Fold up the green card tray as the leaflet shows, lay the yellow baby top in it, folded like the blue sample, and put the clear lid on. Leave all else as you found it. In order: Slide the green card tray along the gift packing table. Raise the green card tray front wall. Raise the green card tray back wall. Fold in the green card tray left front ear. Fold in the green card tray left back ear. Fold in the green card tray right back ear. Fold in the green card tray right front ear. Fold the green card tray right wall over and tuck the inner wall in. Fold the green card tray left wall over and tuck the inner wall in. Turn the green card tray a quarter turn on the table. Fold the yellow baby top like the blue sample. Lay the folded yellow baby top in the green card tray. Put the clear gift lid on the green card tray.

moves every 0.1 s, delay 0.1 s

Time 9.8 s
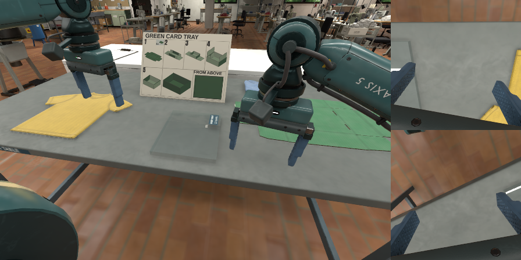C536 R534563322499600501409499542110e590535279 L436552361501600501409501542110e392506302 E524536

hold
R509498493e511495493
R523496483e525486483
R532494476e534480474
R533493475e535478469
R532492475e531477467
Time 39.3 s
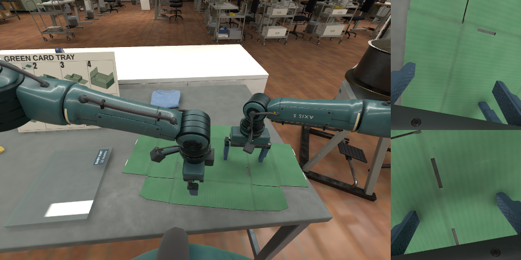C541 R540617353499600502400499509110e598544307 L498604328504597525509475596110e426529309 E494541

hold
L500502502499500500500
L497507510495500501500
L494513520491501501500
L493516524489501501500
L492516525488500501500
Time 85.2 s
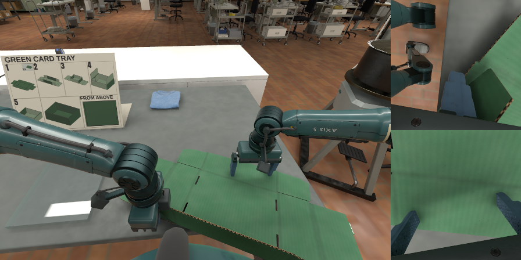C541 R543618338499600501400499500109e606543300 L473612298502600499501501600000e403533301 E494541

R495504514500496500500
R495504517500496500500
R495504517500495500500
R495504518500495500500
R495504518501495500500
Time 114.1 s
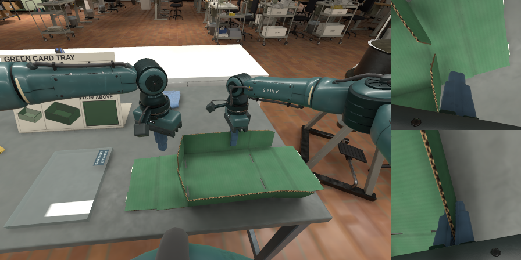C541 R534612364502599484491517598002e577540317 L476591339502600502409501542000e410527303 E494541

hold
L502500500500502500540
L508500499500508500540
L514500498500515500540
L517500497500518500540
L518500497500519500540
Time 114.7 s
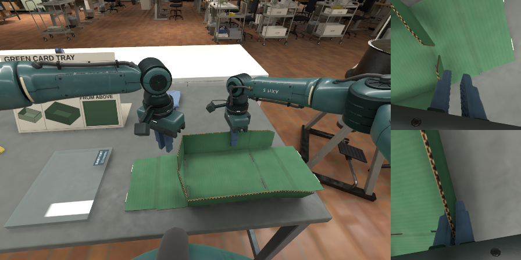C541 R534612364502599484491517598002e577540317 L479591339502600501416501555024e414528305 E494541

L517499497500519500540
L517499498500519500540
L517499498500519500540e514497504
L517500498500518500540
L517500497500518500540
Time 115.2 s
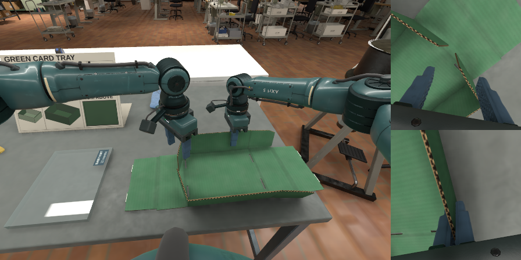C541 R534612364502599483491517598002e577540316 L488591337502600501438501579064e420528307 E494541

L517500496500519500537
L517498497500519500500
L517499498500518500500
L517502498500518500500
L516507498500518500500
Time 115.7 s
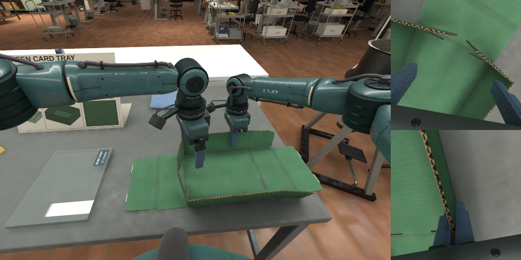C541 R534612364502599484491517598002e577540317 L497590335502600500469501595109e427529309 E494541

L512519498500514500500
L507531499500509500500e508513502
L503538500500505500500
L501538502
L500539501
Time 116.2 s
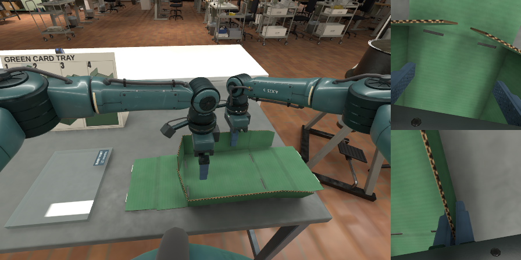C541 R534612364502599484491517598002e577540317 L502602335501600499491501600110e433535310 E494541

L501535500
L500526499
L500516500
L500510501
L500508500
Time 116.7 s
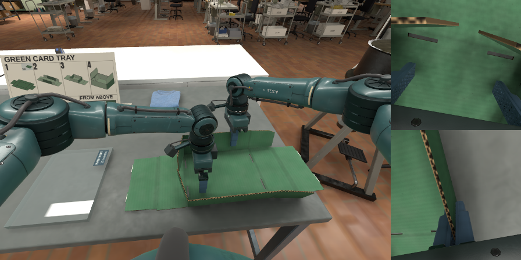C541 R534612364502599483491517598002e577540317 L502618335502600500491501600110e435545310 E494541

L500506500
hold
hold
R500502500500500500522
R500501500
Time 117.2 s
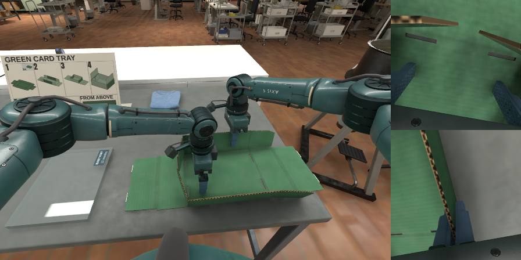C541 R534612365502599484491516598002e578540317 L502619335502600500491501600110e435545310 E494541

R500497502498500499500
R501491504496500499500
R500479507496500500500
R499469509496500500500
R499463509
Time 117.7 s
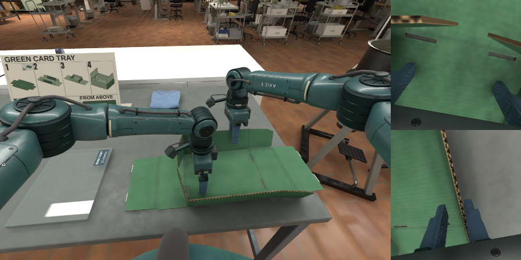C541 R534604367503598478491522597024e573537318 L502619335502600500491501600110e435545310 E494541

R498465508
R500479505
R500494503499500500500
hold
hold
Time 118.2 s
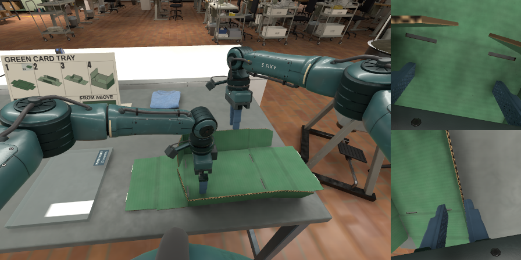C541 R534594369503597477491523597024e571533318 L502619335502600500491501600110e435545310 E494541

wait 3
R501501501
hold
hold
R500501501
hold
R501501501500498500476
R505500502501495501500
R510499504501490502500
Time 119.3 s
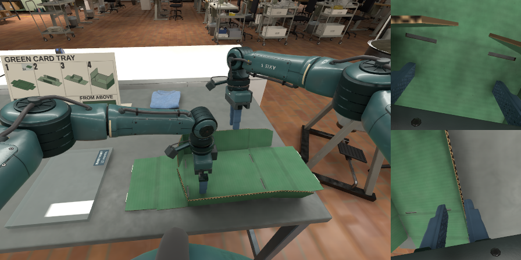C541 R534595369503597477490523597024e571534318 L502619335502600500491501600110e435545310 E494541

R514498506502486503500
R516499507502483503500
R516499507502482504500
R516499507502482504500
R517498507502483504500
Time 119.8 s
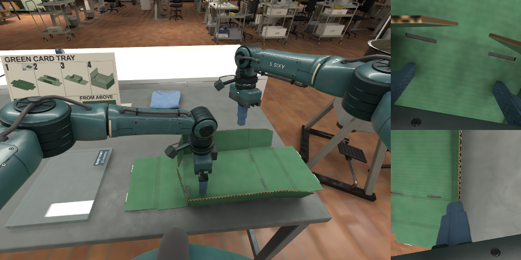C541 R541594372503598481464519591000e575533317 L502619335502600500491501600110e435545310 E494541

R517498506502483503500
R516498506503483503500
R516498506503483503500
R516499506502483503500
R515501506503482503500
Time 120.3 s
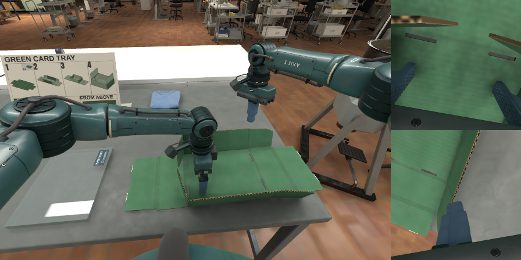C541 R550592375502599487433511574000e582533315 L502619335502600500491501600110e435545310 E494541

R515503506504483502500
R514503505504483502500
R514503506503483501500
R514503506503482501500
R514503506504483502500e510499496
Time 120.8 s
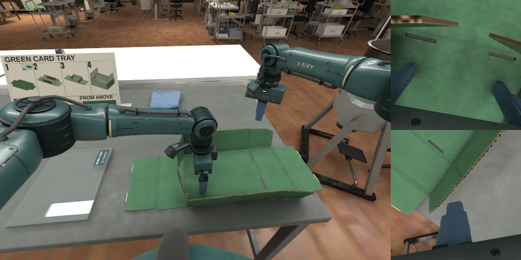C541 R558593378502600494413504548000e588533312 L502619335502600500491501600110e435545310 E494541

R514504506504483502500e510497495
R513505505504483501500e510500495
R509512504503483501500
R506523502501483501500
R504530501500483500500
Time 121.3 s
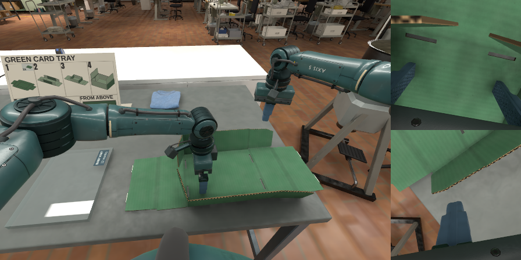C541 R563597380499600501402499518000e592536310 L502619335502600500491501600110e435545310 E494541

R502534500500483500500
R501531500500485500500
R501525500500489500500
R501515500500493500500
R500507500
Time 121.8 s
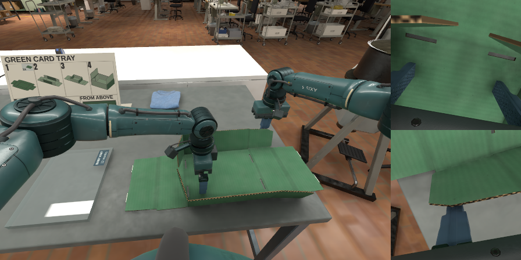C541 R564611380499600501400499493000e591542311 L502619335502600500491501600110e435545310 E494541

hold
hold
hold
R497501492
R496501484
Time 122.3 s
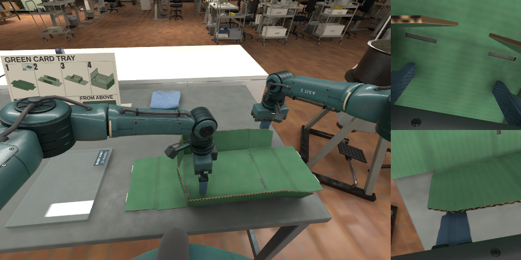C541 R563613378499600501400499490000e592542310 L502619335502600500491501600110e435545310 E494541

R501501481
R507500481
R508501476
R504502472
R497502468
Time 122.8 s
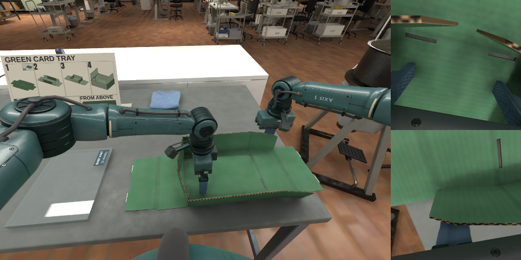C541 R565613368499600501400499491000e601541305 L502619335502600499491501600110e435545310 E494541

R489501468
R480500471
R474500475e500495501
R471500482
R471500489
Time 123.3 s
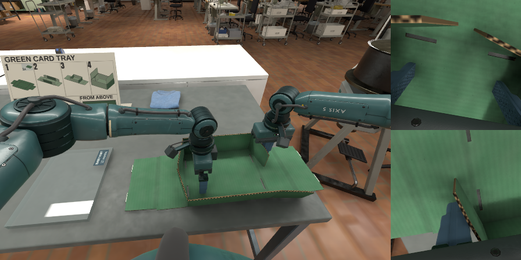C541 R556612352499600501400499491000e607539299 L502618335502600499491501600110e435545310 E494541

R473500496
R474501500
R476502504
R479501507
R483501508
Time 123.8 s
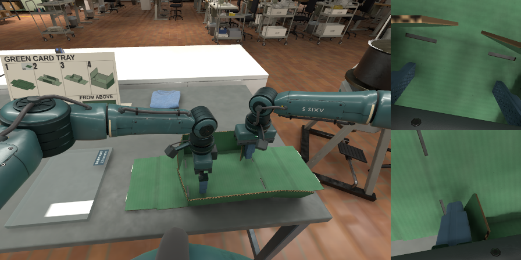C541 R541612352499600501400499491000e598539306 L502618335502600500491501600110e435545310 E494541

R487501508
R491501508
R493500507
hold
hold
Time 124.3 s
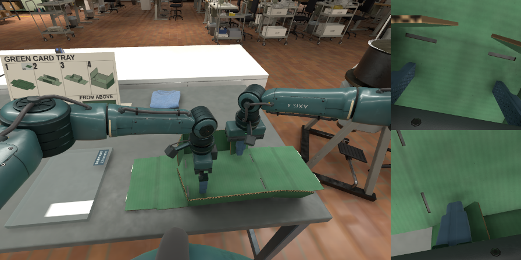C541 R536612355499600501400499491000e594539309 L502618335502600500491501600110e435545310 E494541

R500501501
hold
hold
hold
R507501496
R514501491
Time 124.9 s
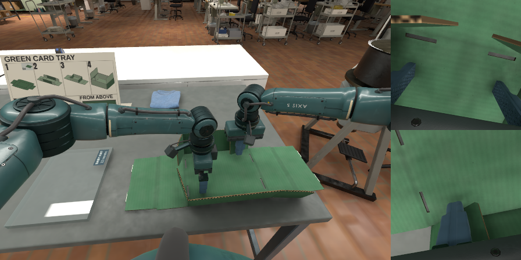C541 R536612355499600501400499491000e594539310 L502618335502600500491501600110e435545310 E494541

R520501490
R523501492
R527501496
R530501501
R533501508
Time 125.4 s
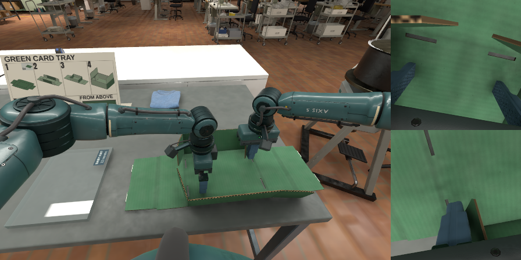C541 R548613351499600501400499491000e605539302 L502618335502600500491501600110e435545310 E494541

R535501511e513496489
R536500501
R536499489
R533500481
R531501478
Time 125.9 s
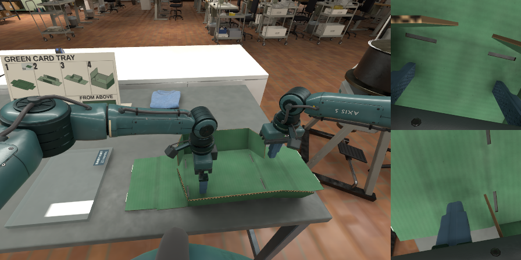C541 R565613351499600501400499491000e612538294 L502618335502600500491501600110e435545310 E494541

R525501473
R519500467
R516500464
R515500464
R513500463
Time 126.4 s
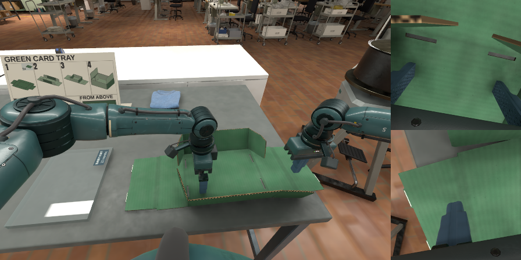C541 R579612333499600501400499491000e626539273 L502618335502600499491501600110e435545310 E494541

R510500462
R507500461
R504499461
R495500464
R484501470
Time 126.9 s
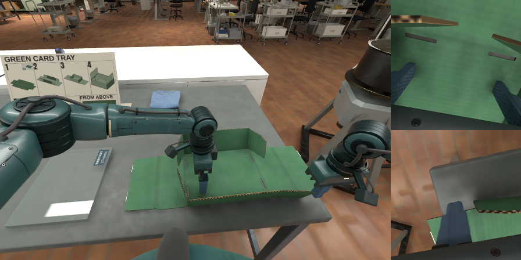C541 R582612314499600501400499491000e630539257 L502618335502600499491501600110e435545310 E494541

R474502482
R470502492
R479501498
R492500500
hold
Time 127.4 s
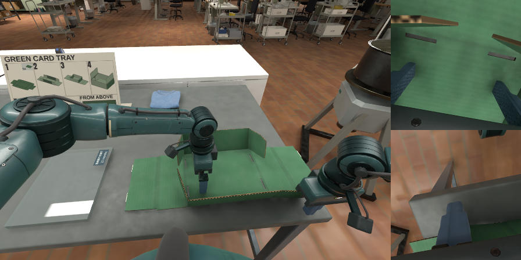C541 R571612305499600501400499491000e630540260 L502618335502600500491501600110e435545310 E494541

hold
hold
hold
R495501509
R491501517e495497522
R496501522e494496520
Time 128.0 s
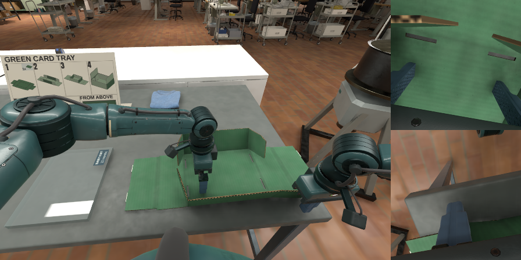C541 R569612307499600501400499491000e629540262 L502618335502600500491501600110e435545310 E494541

R504500525
R504500528
R499500531
R490501531
R482501530
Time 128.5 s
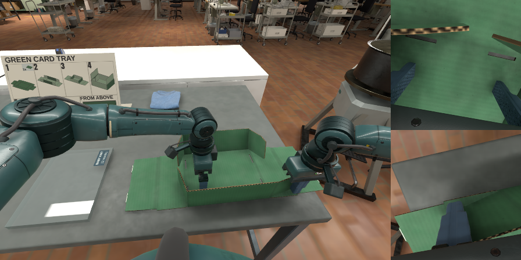C541 R568613323499600501400499491000e624539276 L502619335502600500491501600110e435545310 E494541

R474500526e481497535
R469500522
R468500514
R469501506
R472501500
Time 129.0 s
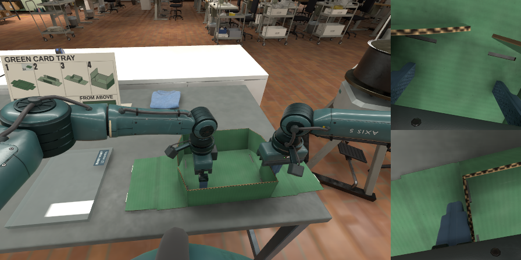C541 R553613332499600500400499491000e614539292 L502619335502600500491501600110e435545310 E494541

R475501496
R479501492
R482501490
R486501490
R489501491
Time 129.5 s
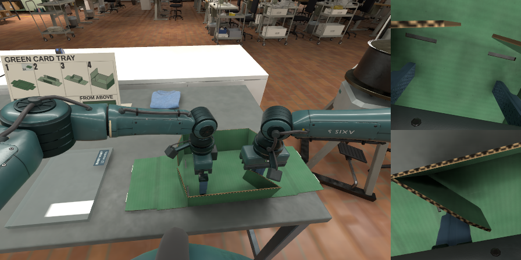C541 R542613329499600501400499491000e609539297 L502619335502600500491501600110e435545310 E494541

R492501492
R495501494
R497500497
R499500499
hold
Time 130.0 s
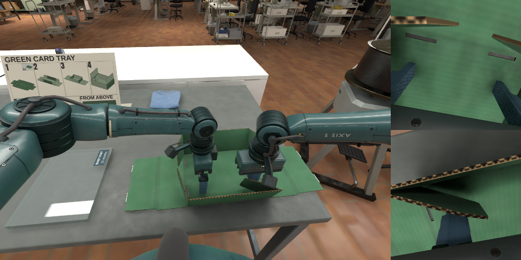C541 R539613325499600501400499491000e608540299 L502619335502600500491501600110e435545310 E494541

hold
hold
R505500507
R511500513
R517500515
R521501514
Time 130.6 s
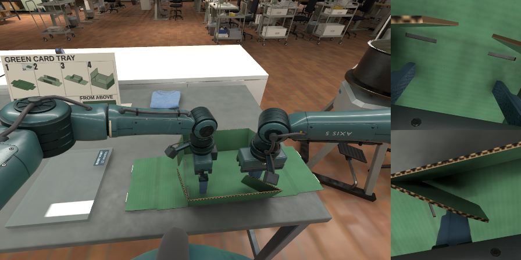C541 R542613329499600501400499491000e609540297 L502619335502600500491501600110e435545310 E494541

R525501510e512495488
R528501506
R532501501
R534501497
R528501500500500502500
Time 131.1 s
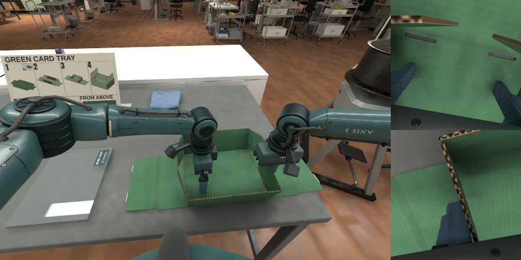C541 R557613332499600501400499491000e618539287 L502619335502600500491501600110e435545310 E494541

R520500507500500504500
R521499513499500506500
R526498515499500507500
R529498516499500509500
R529499515499500510500
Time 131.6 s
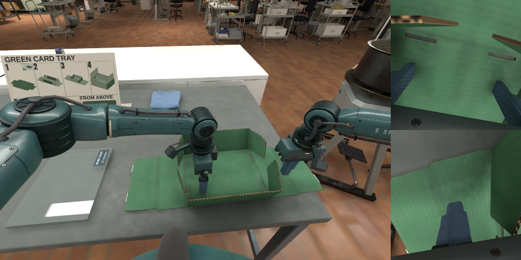C541 R569612336490600500401491491000e622539280 L502619335502600500491501600110e435545310 E494541

R529500514499500510500
R528501512499500509500
R521501509499500507500
R512502505499500504500
R508501503500500502500
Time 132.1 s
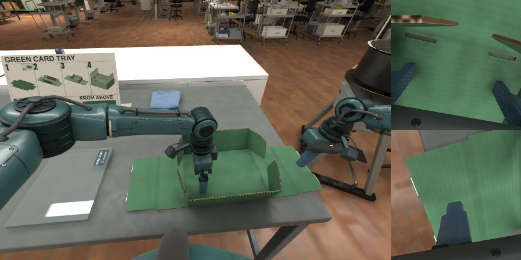C541 R584612342473596498404473491000e625540275 L502619335502600500491501600110e435545310 E494541

R508501503500500502500
R508501503500500503500
R506502504499500503500e499507500
R505502504499500503500e500516497
R507502502e500523495 Le500500500
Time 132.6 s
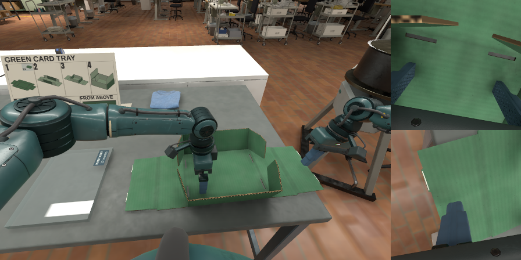C541 R588612343468595498406468491000e625542274 L502619335502600500491501600110e435545310 E494541

R507501502500500501500e500525492
R506501501e499520495
R502501501500500501500e499511498
R500500501
hold
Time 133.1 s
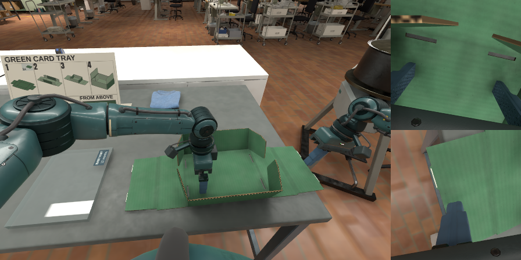C541 R591613344466594498406466491000e625552272 L502619335502600500491501600110e435544310 E494541

hold
R501501501499501500500
R504501502497506501500
R506502502495512503500
R508502502493515504500
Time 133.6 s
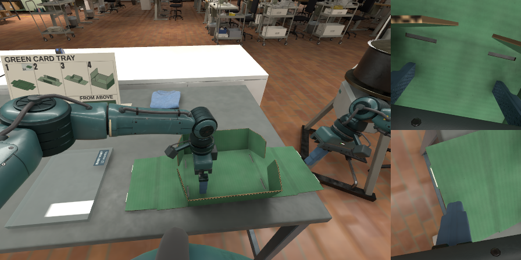C541 R592613344464593497407464501000e625552272 L502619335502600500491501600110e435544310 E494541

R509502503493515503500
R509502503493514503500
R509503503494515504500
R509502503494515504500
R509502503494514503500
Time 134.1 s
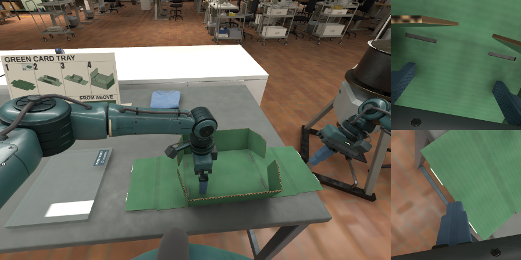C541 R597614345457590497413460528000e624553273 L502619335502600500491501600110e435544310 E494541

R505501502496508502500
R502501501
hold
hold
R499511501499500502500 L498507500
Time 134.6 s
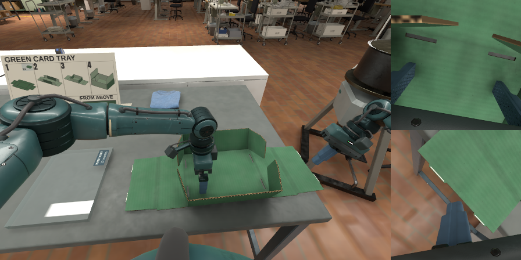C541 R599614346455589497417459538000e624553273 L502619335502600500491501600110e435544310 E494541

R498521501499500504500 L497507499
R497524501
R495519501500500502500 L497508499
R493512500
R492504500
